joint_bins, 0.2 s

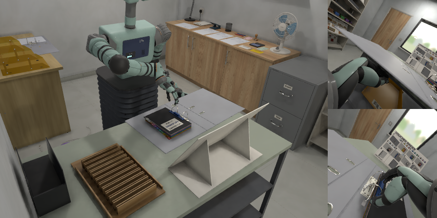R joints 95 31 -97 120 63 -103 157, 435 25 889, 18 14 -97, 98 -2 18, 49, tips 13 8 105, 18 70 105, 4 70 105. L joints -30 12 -11 111 8 13 77, 342 219 770, 74 -66 -14, -67 -74 -1, 0, tips 12 -36 104, 18 -43 106, 3 -43 105. Torso joints 229. Base. Camera 1357 -791 1601, -66 54 -53, 62 79 3

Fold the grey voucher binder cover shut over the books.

127 137 130 133 122 135 125 133 128 132 128 128 124 128 128 124 128 122 117 129 131 126 127 124 0 129 127 128 128 128 128 128 129 128 128 128 128 128
